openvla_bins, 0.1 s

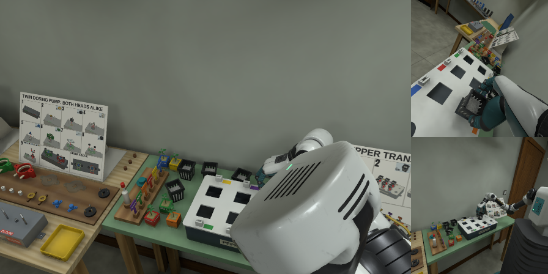R 214 162 1118, 6 78 63, -94 -16 29, 51, tips 15 13 124, 24 79 125, 6 79 125, -10 42 56, -22 42 51. Base. Camera 997, -6 -78 -63

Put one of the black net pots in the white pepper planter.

127 128 129 128 128 128 96 128 128 128 128 128 128 128 128 128 128 128 128 128 128 128 128 128 128
